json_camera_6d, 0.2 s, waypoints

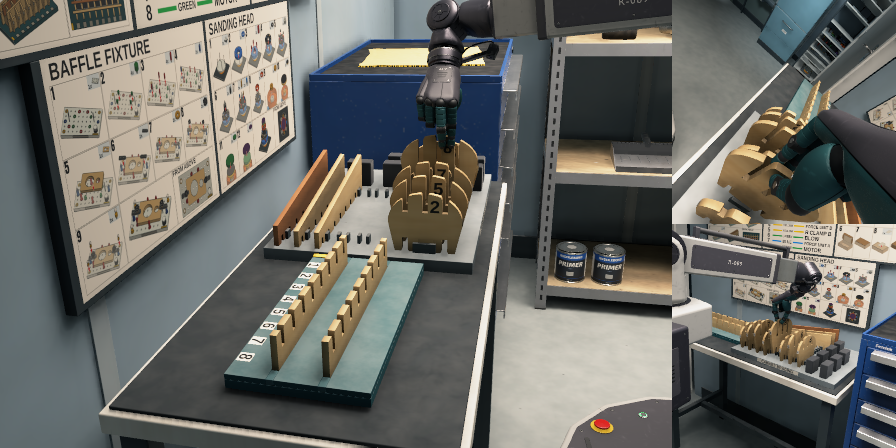R 207 -157 1330, 4 93 36, -26 36 -90, 4, tips 15 38 121, 23 58 122, 7 57 123, -8 28 65, -17 31 57. Base. Camera 518, -4 -93 -36
{"arm": {"position": [0.207, -0.157, 1.330], "rotation": [0.965, 0.062, -0.255, -0.260, 0.360, -0.896], "gripper": 0.004, "thumb": [0.015, 0.038, 0.121], "index": [0.023, 0.058, 0.122], "middle": [0.007, 0.057, 0.123], "ring": [-0.008, 0.028, 0.065], "little": [-0.017, 0.031, 0.057]}, "base": [0.000, 0.000, 0.000]}

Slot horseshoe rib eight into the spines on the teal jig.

{"arm": {"position": [0.206, -0.182, 1.321], "rotation": [0.967, 0.060, -0.247, -0.253, 0.350, -0.902], "gripper": 0.000, "thumb": [0.017, 0.057, 0.113], "index": [0.022, 0.052, 0.120], "middle": [0.006, 0.045, 0.117], "ring": [-0.008, 0.029, 0.063], "little": [-0.017, 0.031, 0.057]}, "base": [0.000, 0.000, 0.000]}
